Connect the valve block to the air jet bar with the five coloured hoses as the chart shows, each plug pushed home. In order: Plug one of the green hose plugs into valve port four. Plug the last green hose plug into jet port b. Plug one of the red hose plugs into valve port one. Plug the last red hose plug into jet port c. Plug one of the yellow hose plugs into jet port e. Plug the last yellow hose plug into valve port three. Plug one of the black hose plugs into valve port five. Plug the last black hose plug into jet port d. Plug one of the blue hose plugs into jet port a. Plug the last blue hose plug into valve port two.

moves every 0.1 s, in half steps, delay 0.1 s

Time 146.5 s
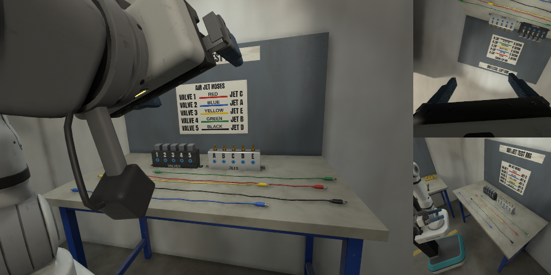C512 R494497316536507593412535532110e415449320

hold
B504500500
B515500500
B527500500
B533500500
B531500499
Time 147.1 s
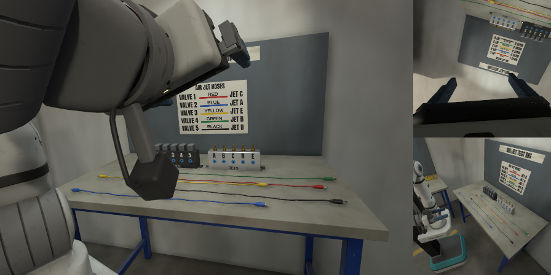C512 R498497323536507593412535532110e419449325

B521500499
hold
hold
hold
hold
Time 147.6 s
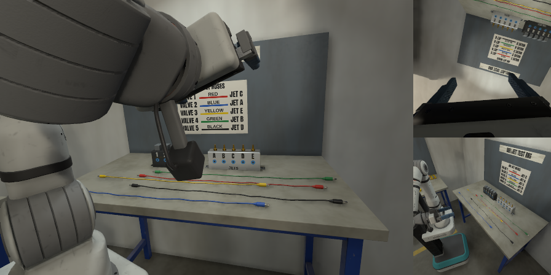C512 R502497329536507593412535532110e423449333

hold
hold
R506522505492496506460 B500500500
R511548509480492515460
R517580511467486522460
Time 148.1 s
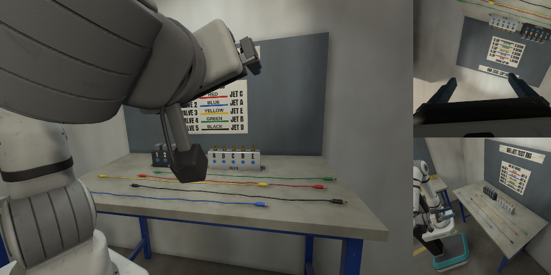C512 R503500330534512593410533528110e424448332

R518606510453482526460
R520620504444478524460
R519620495439476520460
R524612481437474513460
R531600471435474506460
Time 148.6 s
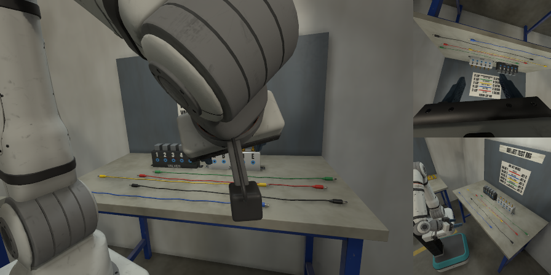C512 R508529330510558581402520498067e432448325

R537586471434470498500
R539572481436466489500
R537550497441462480500
R534532512445460475500
R531516525449456471500
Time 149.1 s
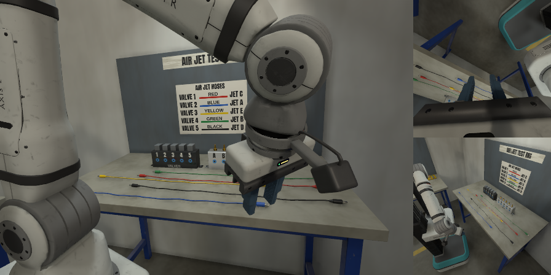C512 R518549326498593537411515457032e440449324

R531508538456452469500
R526502553463448467500
R520498566467446465500
R515494580472444464500
R507492592478442464500
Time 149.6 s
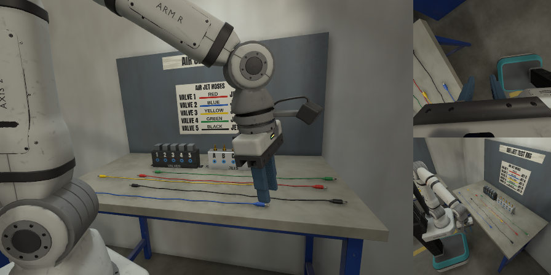C512 R525550340519598504446514417032e433448327

R501490602484442466500
R496488611487442469500
R490488616490442471500
R477492619495442472500
R466494617496440473500
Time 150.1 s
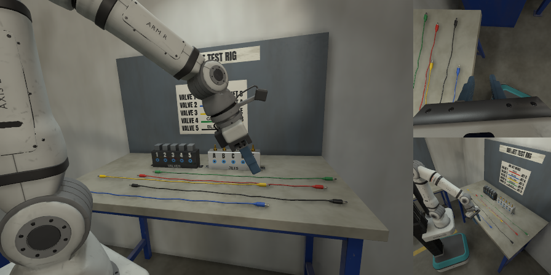C512 R524547369545589508501509400032e427448326

R457496615499440476500
R458500616499442479500
R462504619501442480500
R463510623502442481500
R461512616504446483500
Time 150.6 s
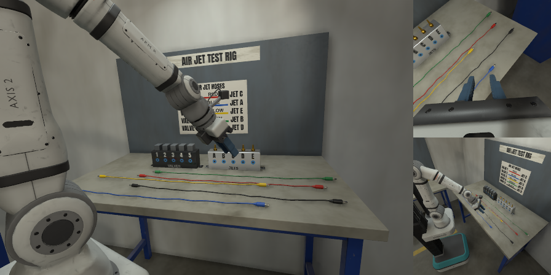C512 R514546401552578534554501416032e428448326

R471510579503462490500
R482506540503480497500
R489504520503490500500
R488506518501492498500
R488506518501492498500
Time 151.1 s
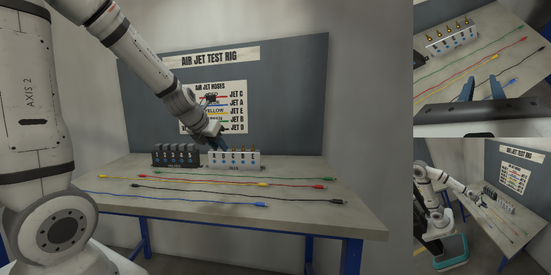C512 R508548416547574549574498432032e432448331

R488504518501492498500
R488502518501490498500
R489502520501490498500
R490504518501492498500
R490504518501492498500
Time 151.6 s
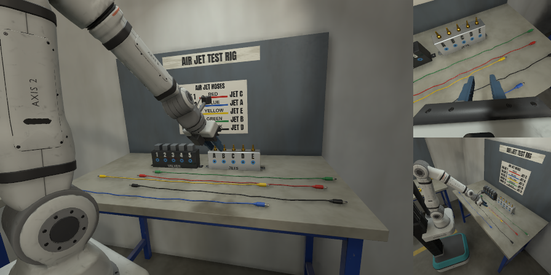C512 R505549421544572553579497439032e433448333

R489504520500492497500
R489502520501492498500
R483504527501486498500
R471506538503478497500
R462508549503472497500
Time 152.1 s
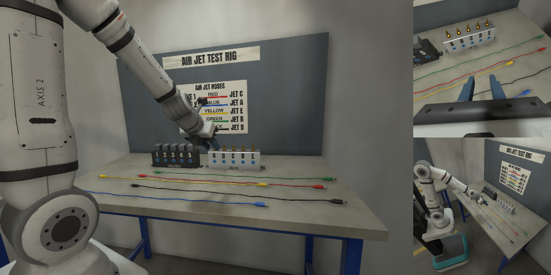C512 R501550428540571558585495447032e435449335

R458510554503470500500
R449514564503464500500
R432522582504454498500
R418528593505446497500
R408528593506442499500
